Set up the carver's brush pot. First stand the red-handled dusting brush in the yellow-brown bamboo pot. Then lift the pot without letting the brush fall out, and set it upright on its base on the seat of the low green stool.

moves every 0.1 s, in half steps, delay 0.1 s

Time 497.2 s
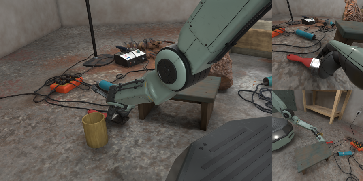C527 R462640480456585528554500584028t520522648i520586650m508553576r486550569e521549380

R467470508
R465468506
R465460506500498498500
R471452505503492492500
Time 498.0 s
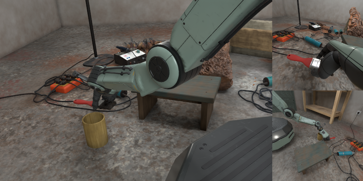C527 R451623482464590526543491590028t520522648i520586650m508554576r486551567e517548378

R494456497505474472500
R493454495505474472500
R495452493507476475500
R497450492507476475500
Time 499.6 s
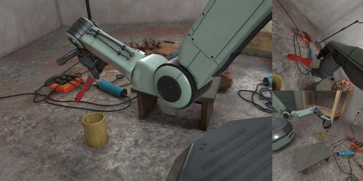C527 R452581468524589538449478583028t520522648i520585650m508554576r486551567e520555367

R503472472505476474500
R501478470505476472500
R501482470505476472500
R503488472505478474500
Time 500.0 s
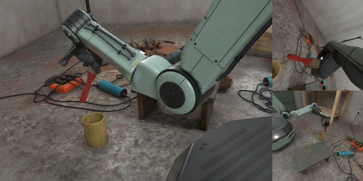C527 R453576462534581547431487571028t520522648i520585650m508554576r486551567e521557364

R501494470505478476500
R501500470503482478500
R503506472502486482500
R501512474501490490500
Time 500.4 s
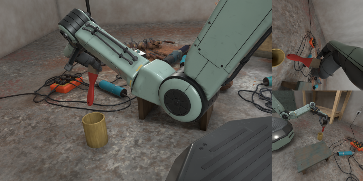C527 R454575457539574554421497561028t520522648i520586650m508554576r486551567e523559360

R501514478501494494500
R501508488
hold
hold
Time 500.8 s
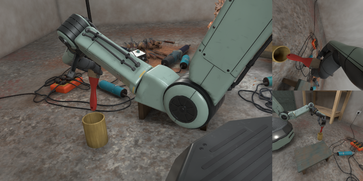C527 R454577453540572557418500558028t520522648i520586650m508554576r486551567e524560358

R498516498
R499532494
R499546492
R497556494500500502500
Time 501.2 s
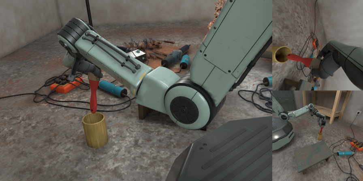C527 R454582452540573556418500558028t520522648i520586650m508554576r486551567e525561357

R497564494
R497564494
R497562494500500500500
R497560494
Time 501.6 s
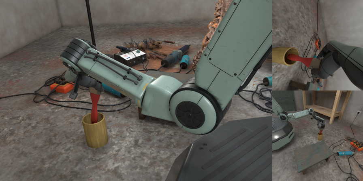C527 R453596451540573556419500558028t520522648i520586650m508554576r486551567e527562355

R497550494
R496540496
R498530498
R498520498
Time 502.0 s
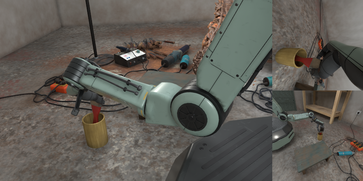C527 R452607450540573556419500558028t520522648i520586650m508554576r486551567e527562355

hold
hold
R500500500
hold
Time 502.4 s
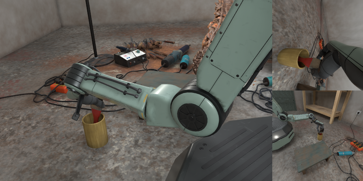C527 R452608450539573556419499558028t520522648i520586650m508554576r486551567e527562354

Rt501522496i503479495
Rt500507499i501493499
Rt500499500i500501500
hold
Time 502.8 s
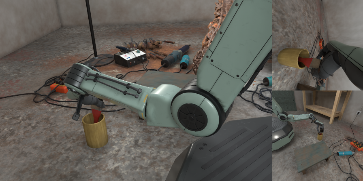C527 R452609450539573556419500558031t520521648i519587650m508554576r486551567e527562354

hold
Rt500499500i500500499
Rt500497500i500502500
Rt500494500i500508500m500499504r500499504
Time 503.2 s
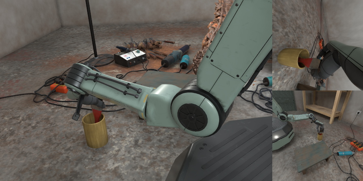C527 R452609450539573556419499558033t520519649i519588649m508554576r486551567e527562354

Rm500498508r500497507
Rt499499500m500498509r500498509
R498500498i500501500m500500507r500499507
R491500487493500505500m500500506r500500505
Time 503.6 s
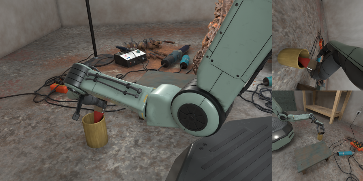C527 R452608450539573556419499558039t519515649i519596650m508552585r487549576e527562354

R485500474487500509500t500501500
R485500474480500512500
R488500480476500515500r500500501
R491500487478500516500
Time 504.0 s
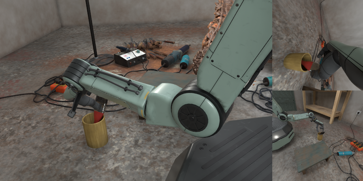C527 R449609444532583545418500558038t519516649i519595650m508552589r487549579e528562355

R493500491482500512500
R493500491487500509500
R493500491491500505500
R497500494496500504500
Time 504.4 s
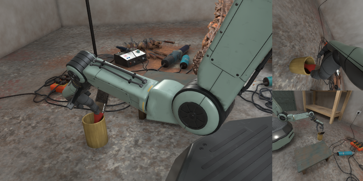C527 R447609441526590536418500558038t519516649i519595650m508552589r487549580e528562356

hold
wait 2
Ri500502500m500500501
Rt500494501i501509502m499502514r500499506
Rt500483502i504515502m498516540r499503531
